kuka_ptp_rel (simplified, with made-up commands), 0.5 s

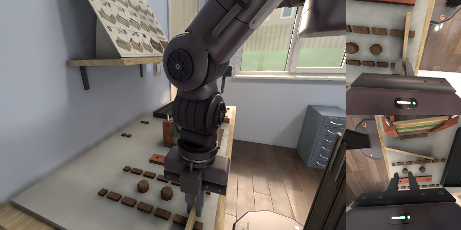R joints 92 33 -116 108 -66 -6 69, 411 -119 155, 0 0 -100, 100 9 0, 26. L joints 73 80 -120 94 -43 -6 17, 326 469 34, 0 0 -100, -100 -8 0, 7. Torso joints 943. Camera 251 702 323, 43 -83 -34, -89 -45 -3

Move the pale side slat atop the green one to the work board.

L: PTP_REL {A1 -0.50, A2 -0.58, A3 -0.05, A4 -0.57, A5 0.54, A6 0.15, A7 0.11}
L: GRIP(0.0)
